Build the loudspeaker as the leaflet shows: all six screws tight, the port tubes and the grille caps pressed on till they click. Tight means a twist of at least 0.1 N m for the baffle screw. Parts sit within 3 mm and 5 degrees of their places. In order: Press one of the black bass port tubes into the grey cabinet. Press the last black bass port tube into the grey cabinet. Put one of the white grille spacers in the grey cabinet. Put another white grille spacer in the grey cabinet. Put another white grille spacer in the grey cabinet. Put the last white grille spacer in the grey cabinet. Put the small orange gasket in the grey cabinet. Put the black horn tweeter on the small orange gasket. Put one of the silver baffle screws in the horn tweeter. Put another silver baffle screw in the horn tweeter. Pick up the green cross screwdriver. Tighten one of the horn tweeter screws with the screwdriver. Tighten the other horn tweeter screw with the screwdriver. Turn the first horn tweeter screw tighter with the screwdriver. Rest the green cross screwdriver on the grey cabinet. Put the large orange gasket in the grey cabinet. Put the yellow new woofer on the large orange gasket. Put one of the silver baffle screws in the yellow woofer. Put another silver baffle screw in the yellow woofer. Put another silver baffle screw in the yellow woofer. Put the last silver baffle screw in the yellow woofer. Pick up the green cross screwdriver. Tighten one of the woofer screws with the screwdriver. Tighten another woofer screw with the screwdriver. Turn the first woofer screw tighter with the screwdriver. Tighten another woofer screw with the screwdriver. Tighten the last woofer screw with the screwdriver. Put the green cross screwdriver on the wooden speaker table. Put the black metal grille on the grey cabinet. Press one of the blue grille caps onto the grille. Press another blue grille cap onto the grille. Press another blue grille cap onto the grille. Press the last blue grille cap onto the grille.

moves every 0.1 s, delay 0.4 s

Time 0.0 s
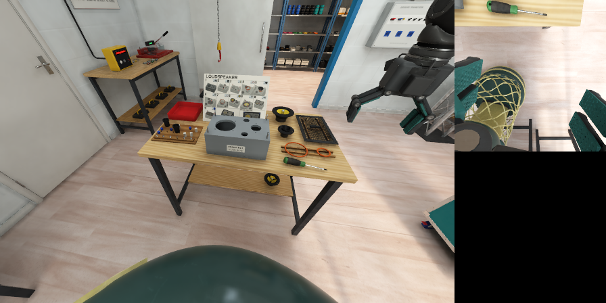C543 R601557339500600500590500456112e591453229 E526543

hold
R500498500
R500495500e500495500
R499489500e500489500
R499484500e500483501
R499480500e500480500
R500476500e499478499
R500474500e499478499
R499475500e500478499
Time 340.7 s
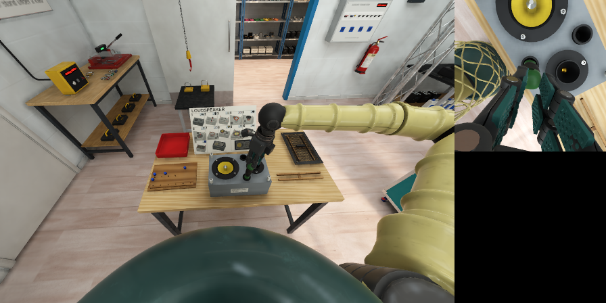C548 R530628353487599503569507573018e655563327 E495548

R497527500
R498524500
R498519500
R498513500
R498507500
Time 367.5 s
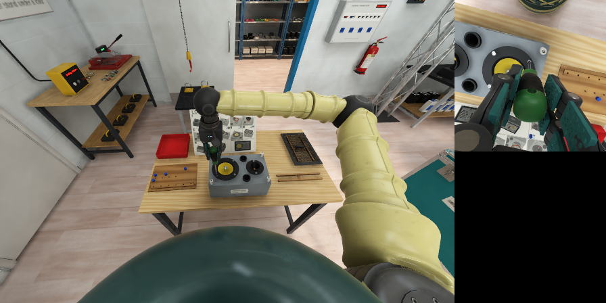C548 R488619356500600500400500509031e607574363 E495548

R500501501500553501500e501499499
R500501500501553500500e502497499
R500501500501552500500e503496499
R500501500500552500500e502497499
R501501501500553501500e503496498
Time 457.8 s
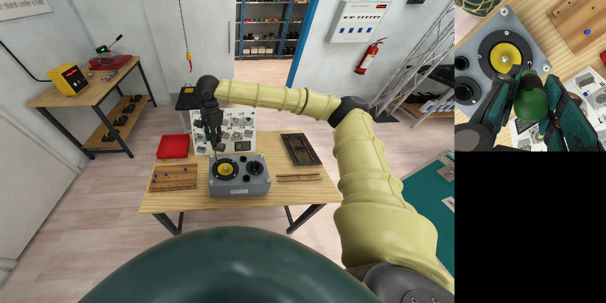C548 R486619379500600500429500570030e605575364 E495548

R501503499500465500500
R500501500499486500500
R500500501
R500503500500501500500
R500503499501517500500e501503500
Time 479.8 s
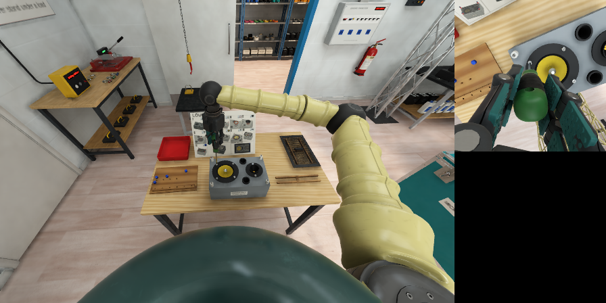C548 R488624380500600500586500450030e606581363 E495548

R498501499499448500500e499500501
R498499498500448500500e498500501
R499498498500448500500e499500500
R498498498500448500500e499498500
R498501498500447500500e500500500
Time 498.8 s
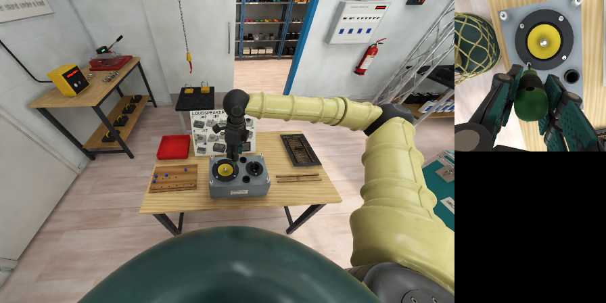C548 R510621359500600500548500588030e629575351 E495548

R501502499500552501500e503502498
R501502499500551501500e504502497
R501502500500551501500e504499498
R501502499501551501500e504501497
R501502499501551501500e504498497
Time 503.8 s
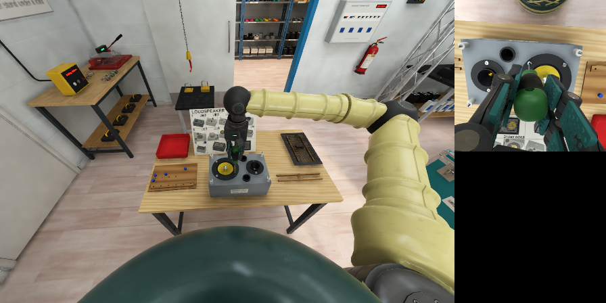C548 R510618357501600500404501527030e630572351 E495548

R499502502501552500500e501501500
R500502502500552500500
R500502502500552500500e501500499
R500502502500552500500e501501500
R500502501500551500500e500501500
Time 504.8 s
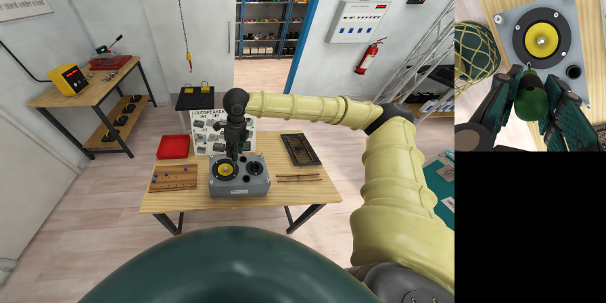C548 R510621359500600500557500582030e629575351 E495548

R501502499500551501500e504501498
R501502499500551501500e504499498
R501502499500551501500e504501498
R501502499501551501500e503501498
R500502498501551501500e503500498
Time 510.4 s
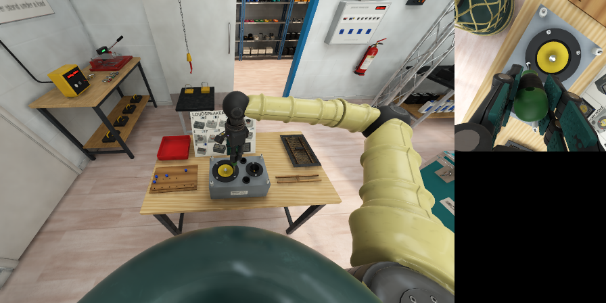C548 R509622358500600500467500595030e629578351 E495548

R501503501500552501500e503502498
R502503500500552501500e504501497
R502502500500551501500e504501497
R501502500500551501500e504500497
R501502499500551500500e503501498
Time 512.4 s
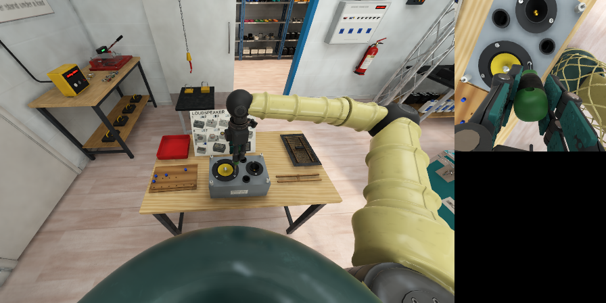C548 R512621358500600500530500405030e631574349 E495548

R497501501500447500500e497504502
R497498501500447500500e496502502
R497499500500448500500e497501502
R497501499500448500500e497502502
R497501499500447500500e497504502
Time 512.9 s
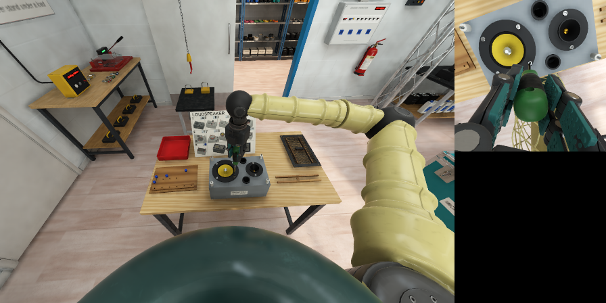C548 R511622359500600500590500457030e631576350 E495548

R497498499500447501500e498503502
R498498499500448501500e499502501
R498500497500448500500e497504501
R498500497500448500500
R499501498500448500500e499502501
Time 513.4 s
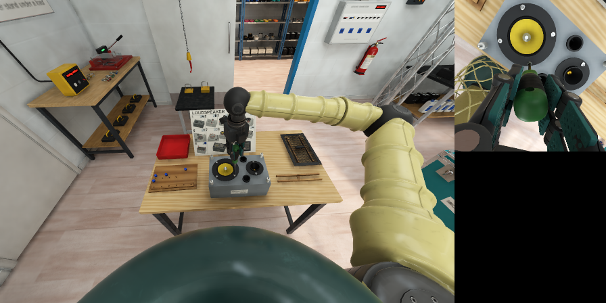C548 R510619359500600500586500551030e629575351 E495548

R500501497500447500500e499506500
R500499497499447500500e499504500
R500500498499448500500e500501500
R501502497500448500500e501503499
R501500498500448500500e501504499
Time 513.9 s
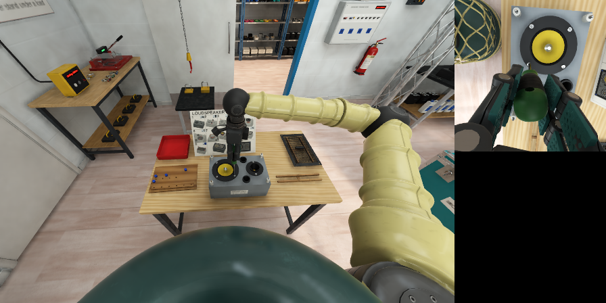C548 R509619358500600500506500600030e629577351 E495548

R502499499500447500500e501502499
R501500499500447500500e502502499
R502500498500448500500e503503498
R502498499499449500500e502501499
R502500500499452500500e502502499
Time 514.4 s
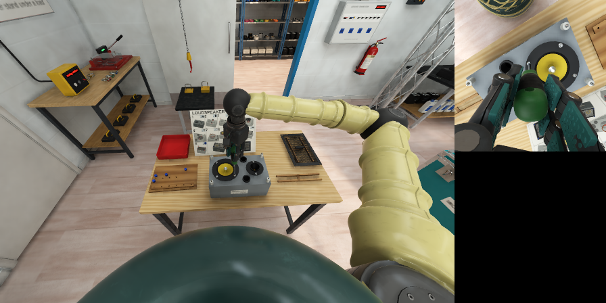C548 R510621357500600500421500561030e629580351 E495548

R501501500500468500500
hold
R499503499500498500500
R499503500500502500500
R498503500500519500500e500503500
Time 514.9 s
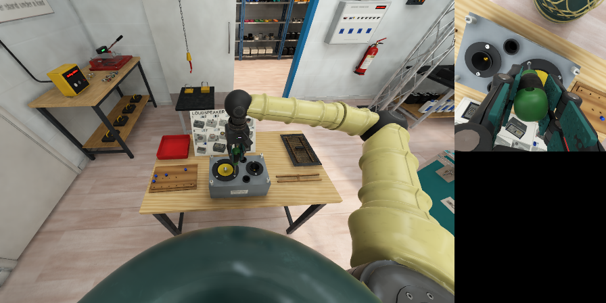C548 R511620357500600500404500471030e630581350 E495548

R497502500500539500500e499502501
R497502500500549500500e499500501
R497502500501551500500e500500501
R498502501501552501500e500500500
R498502502501552501500e500500499
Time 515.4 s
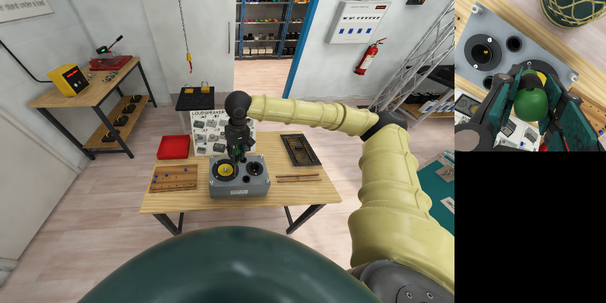C548 R511622357500600500404500471030e629582350 E495548

R498502502501552501500
R498502502501552500500e500498500
R498501502501551500500
R499501502501551500500e500501500
R500501502500551501500e501502499
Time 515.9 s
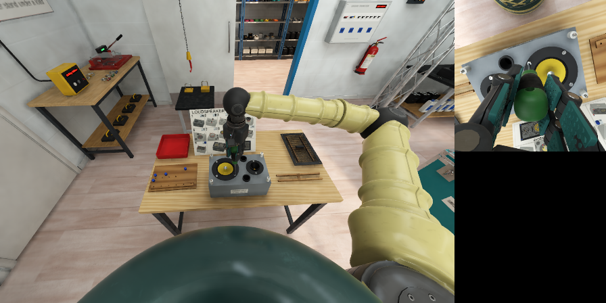C548 R510620357500600500420501559030e628579351 E495548

R500501502501551501500e502501498
R500501501501551500500e502499499
R500502502500551500500e501498499
R501502501500551500500e502500499
R501501501500552501500e502500498
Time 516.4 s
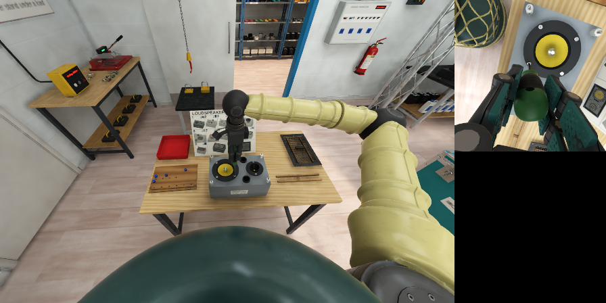C548 R509621358500600500502500600030e628578351 E495548

R502501501500552501500e504500497
R501501500500551501500e504498497
R501501499500551501500e504499498
R501501499500551501500e504500498
R501501500500551501500e504499498
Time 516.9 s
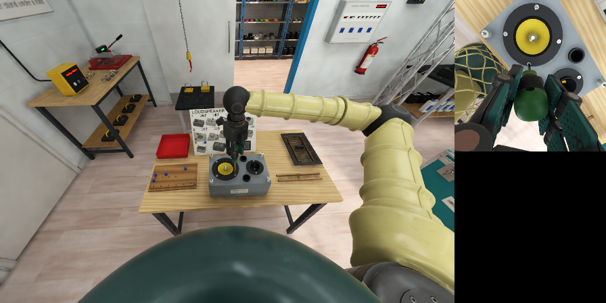C548 R510620359501600500583499556030e629576351 E495548

R501501499500551501500e504499497
R501501498501551501500e504499497
R501501498501551500500e504499497
R500501498501551500500e502500498
R499501499501538500500
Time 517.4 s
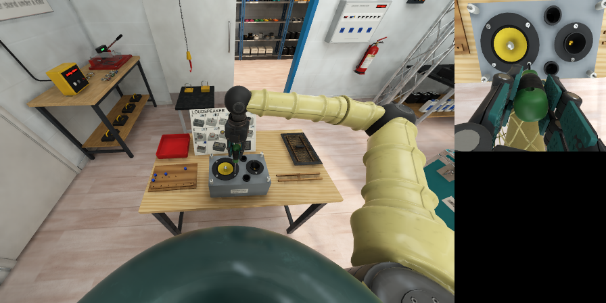C548 R511619359501600499594499465030e630574350 E495548

R499501499500518500500
R500501500
R500501500500500501500
hold
hold
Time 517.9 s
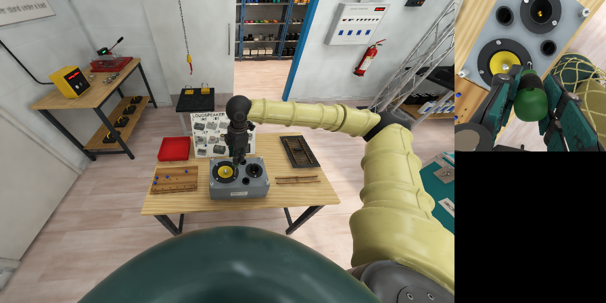C548 R512626358501600500537499407030e631580349 E495548

R499500501500488500500
R498497502500470500500e499499500
R498496502500456501500e499500501
R499497501501450501500e500500500
R499499500500448500500e499502501
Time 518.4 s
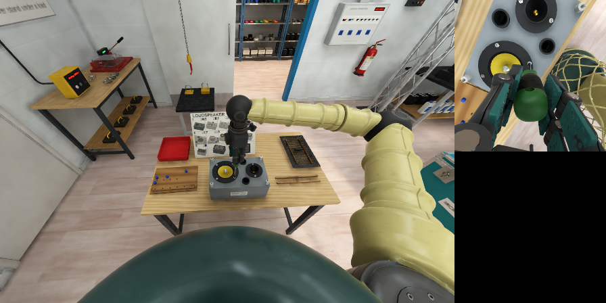C548 R512626358500600500528500404030e631580349 E495548

R497498501500448500500e498500501
R497500501500448500500e498501502
R497500500500448500500e498501501
R497500499500447500500e497502502
R497500500500447500500e498500502
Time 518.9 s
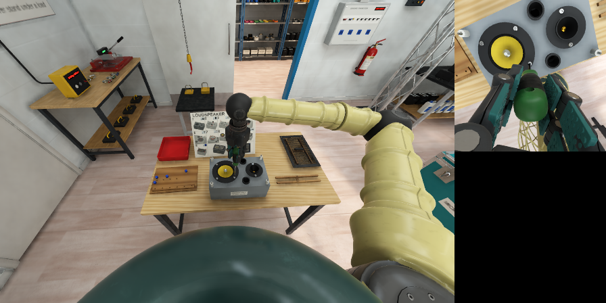C548 R511625359500600500587500451030e631580350 E495548

R498502498499448500500e498503501
R498499499499448500500e499500501
R498500498500447500500e498501501
R498500498500447500500e498502501
R498498498500448501500e499500501
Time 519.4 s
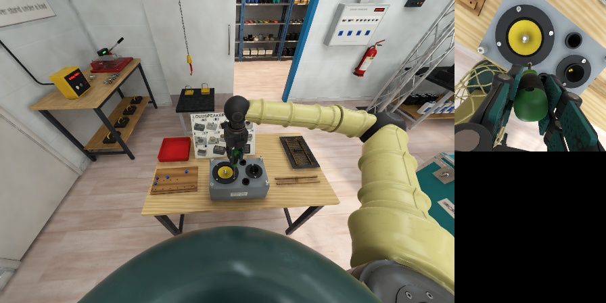C548 R510626359500600500590500545030e629582350 E495548

R499500497500448500500e500501500
R500500497500448500500e500502500
R500500498500447500500e500500500
R500502497499447500500e501503500
R501499498499448500500e501501499
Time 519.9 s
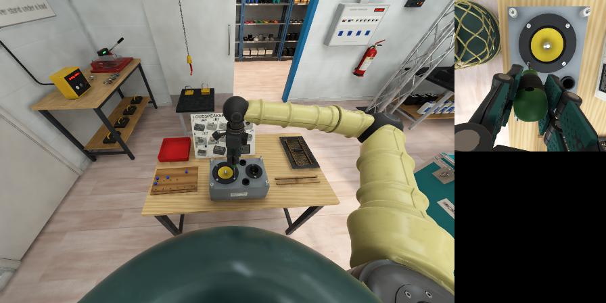C548 R509627358500600500523500597030e629583351 E495548

R501499499500448500500e502500499
R501500499500448501500e502500498
R502501498500448500500e502503498
R502499500500448500500e502500498
R502501500499449500500e502502499
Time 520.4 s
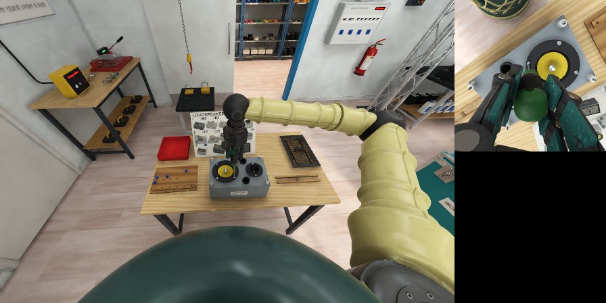C548 R510625357500600500425500567030e629582351 E495548

R501500500499461500500
R500500500500481500500
R499500500
R500503499500499500500
R499504499500511500500e500504499
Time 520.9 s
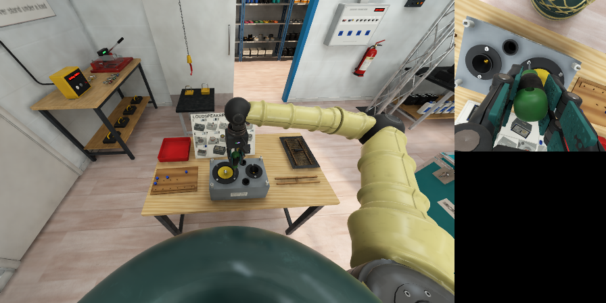C548 R511627357500600500401500486030e630584350 E495548

R498504500500532500500e499504500
R498504500500546500500e498503501
R497503500500551500500e499503501
R497503501500552501500e499502501
R497503501500552501500e500501501
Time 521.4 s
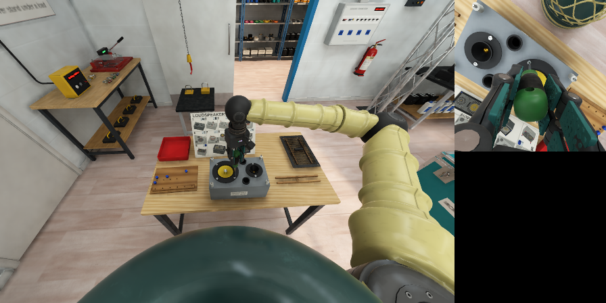C548 R511626357500600501406500466030e630583350 E495548

R497503501501552501500e500503500
R498503502501552501500e501502499
R499503502501552501500e501500499
R499502502501552500500e501502499
R499502502500551500500
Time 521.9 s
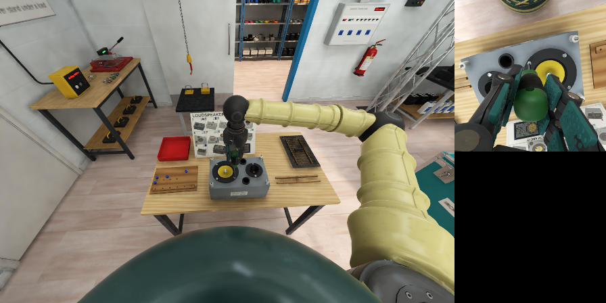C548 R510624357501600500415501553030e629580351 E495548

R500502502500551500500e501499499
R500502501501551500500e501503499
R501502502500551500500e502503499
R501502502500551501500e502501498
R501502501500551501500e503502498
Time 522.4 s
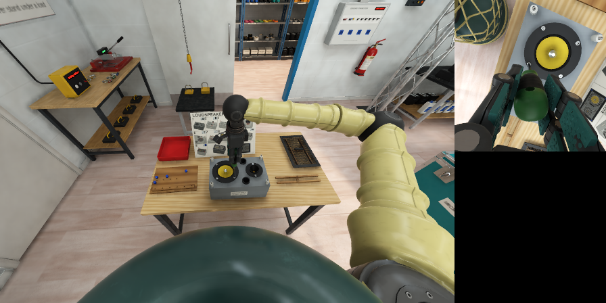C548 R509626358500600500495500600030e628582351 E495548

R501502501500552501500e503501498
R501502500500552501500e503502498
R501502500500551501500e504501497
R501502499500551501500e504502497
R501502499500551501500e504501497
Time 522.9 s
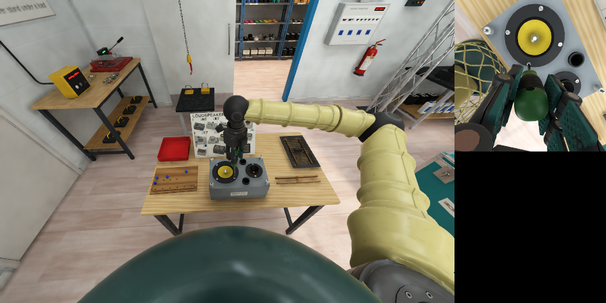C548 R510626359500600500578499562030e629581351 E495548

R501502499500551501500e504502497
R501502499500551501500e504502497
R501502498501551501500e504502497
R500502498501551501500e503501498
R500502498501545501500e502501498
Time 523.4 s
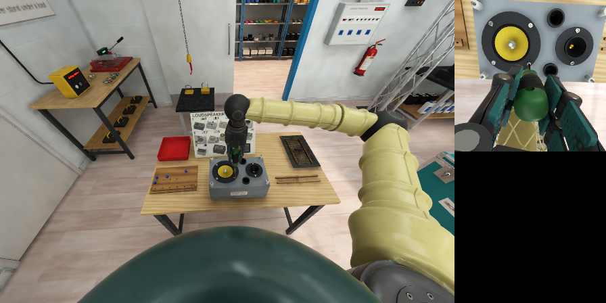C548 R511625359501600500598499481030e630581350 E495548

R500502499501526501500
R500502500500509501500
hold
hold
R499499501500481500500e499500500
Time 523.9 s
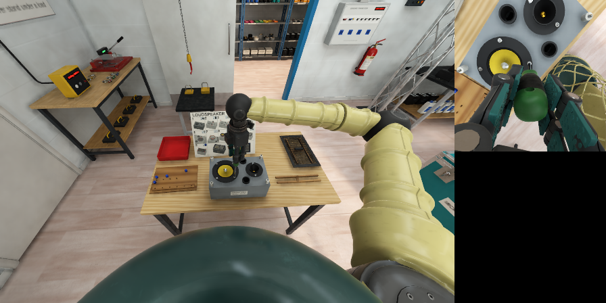C548 R512625358500600500536500407030e631580350 E495548

R499496502500462500500e499499501
R498496502500452500500e499499501
R498498501500449500500e498501501
R498498501501448500500e498498501
R497501500500447500500e498502502
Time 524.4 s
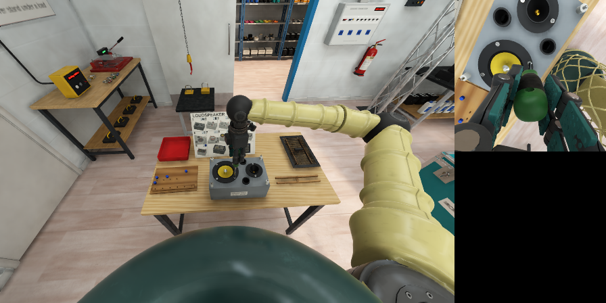C548 R512627358500600499538500407030e631582349 E495548

R497499500500447500500e497501502
R497499500499448500500e497501502
R497499500499448500500e498500502
R497501499500447500500e498502502
R497499499500447500500e498501501
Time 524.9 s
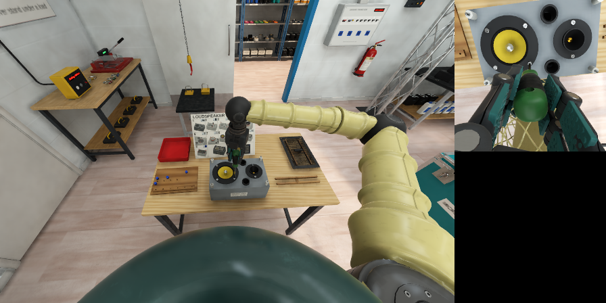C548 R511626359500600500597500476030e630583350 E495548

R498499498500448500500e498500501
R498500498500448501500e499499500
R498501497500448500500e500502500
R499499498500448500500e499501500
R499500498499447500500e500501500
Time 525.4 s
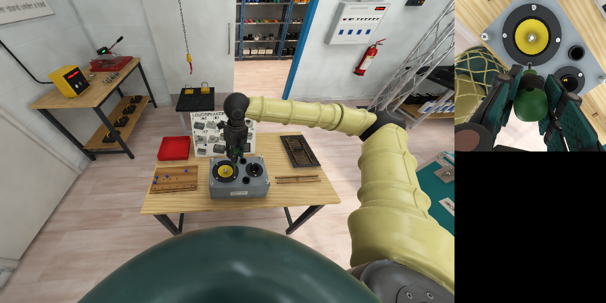C548 R510625359500600500574500567030e629582351 E495548

R500501497499447500500e501502500
R500499498500448500500e501500500
R501500498500448500500e501501499
R501499498500447500500e502500499
R501500498500447500500e502501499
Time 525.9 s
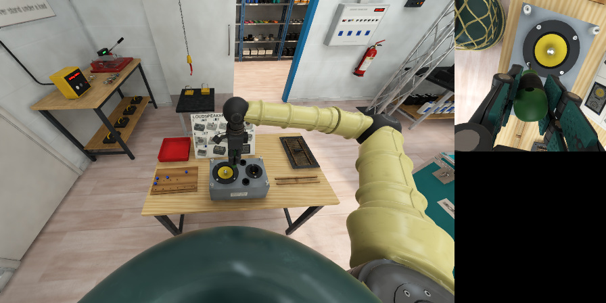C548 R509627358500600500486500599030e628584351 E495548

R502500498499448500500e502502499
R502500499499448500500e503501498
R502500500500449500500e503501498
R501499500500452501500
R501501499499468500500e502501499
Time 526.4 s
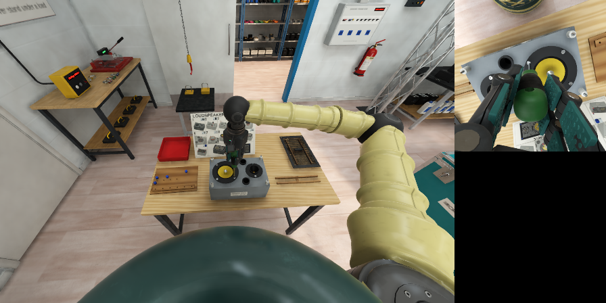C548 R510626357500600500415500552030e629583351 E495548

R500500500
R499503500500498500500
R500503500500502500500
R498503499500519500500e500502500
R497502500500539500500e499503501
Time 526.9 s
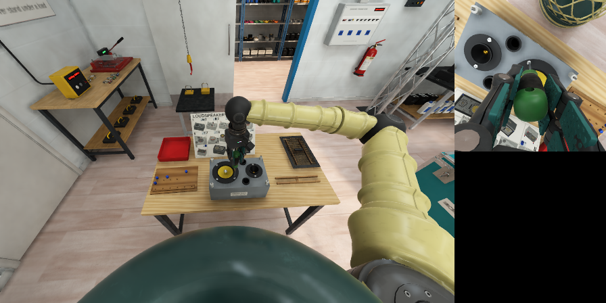C548 R511626357500600500407500462030e630584350 E495548

R497502500500549500500e498502501
R497502500501552501500e500502500
R497502501501552501500e500501500
R497502501501551501500e500502500
R498501502500551501500e500501500
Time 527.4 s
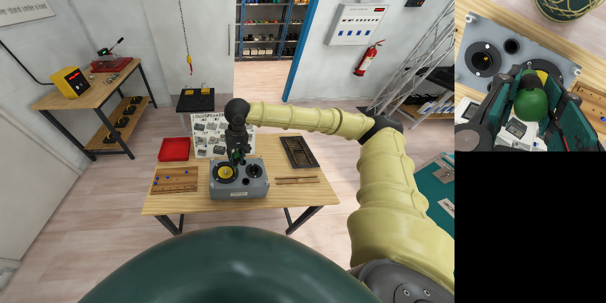C548 R510627357501600500401501487030e629585350 E495548

R498501502500552501500e501501500
R499501502501552501500e501502499
R499501502501552500500e501501499
R499501502501551500500e501500499
R500501502500551500500e501500499
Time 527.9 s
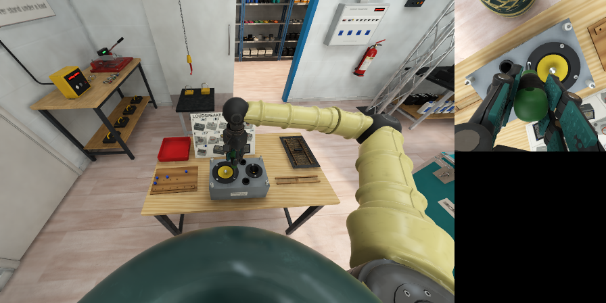C548 R509626357501600500432501573030e628583351 E495548

R500501502500551500500e501501499
R501501502500551500500e502501499
R501501501500551500500e502500499
R501501500500551500500e503501498
R501501500500551500500e503501498
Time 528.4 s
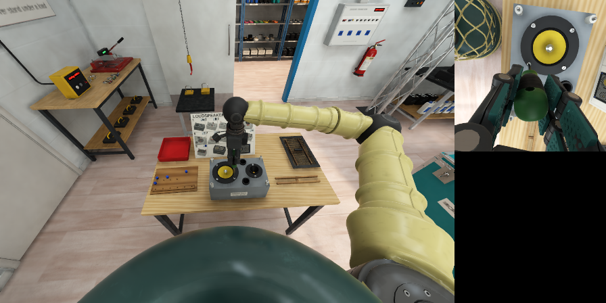C548 R509627359500600500521500598030e629584351 E495548

R501501500500552501500e503501498
R502501500500552501500e504502498
R502501500500551501500e504502497
R501501499500551501500e504501497
R501501498501551500500e503500498
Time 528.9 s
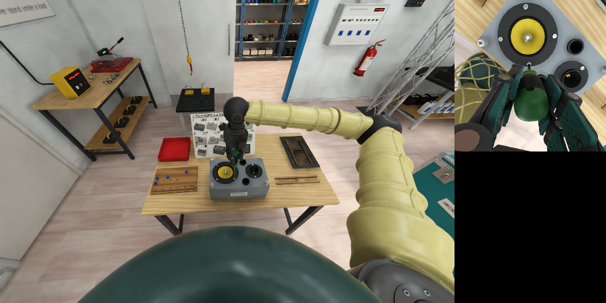C548 R510628359501600500592499540030e629585350 E495548

R500501498501551500500
R500502499500551501500e503501498
R500502499500551501500e502503498
R500502498501538501500
R500502499501518500500
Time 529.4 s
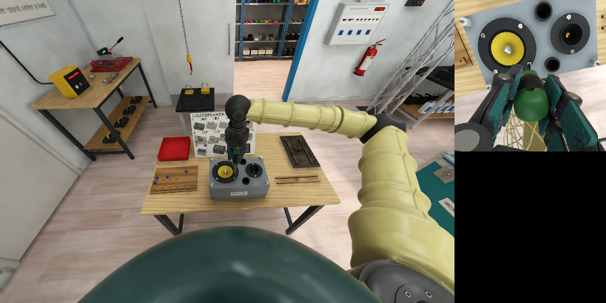C548 R511626359501600500590499456030e630583350 E495548

hold
hold
R500501500500496500500
R500498501500481501500e500502499
R499496501500464500500e500502500
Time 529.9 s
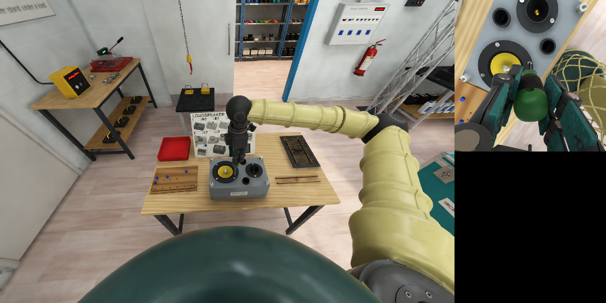C548 R512626358500600500530500405030e631582349 E495548

R499496502500454500500e498500501
R498498502500450500500e499499501
R498499501500449500500e498501502
R497499501500449500500
R497500500500450500500e498502502
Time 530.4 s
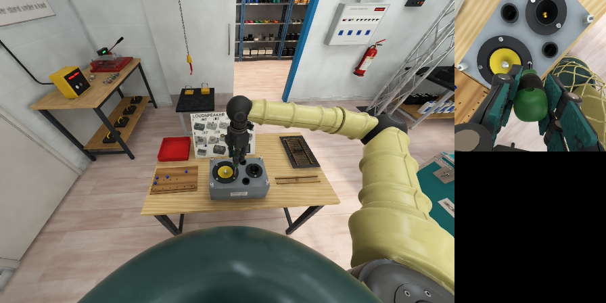C548 R512627358500600500553500415030e631584349 E495548

R496498501500449501500
R497501499499449500500e498502501
R497500499500449500500e497502501
R497500499500449500500e498502501
R498501498500448500500e498502501
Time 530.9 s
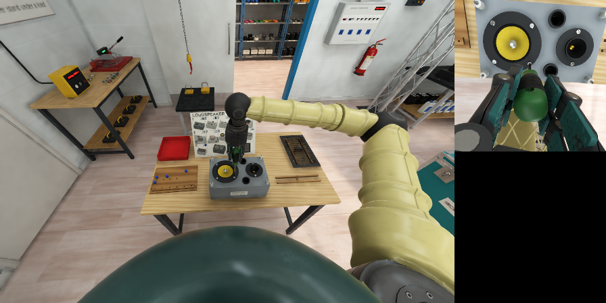C548 R511624359500600500600500492030e630582350 E495548

R498499498500447500500e499501501
R499499497500447500500e499501501
R499500498499447500500e500500501
R499500498499448500500e500501500
R500500498500450500500e500500500
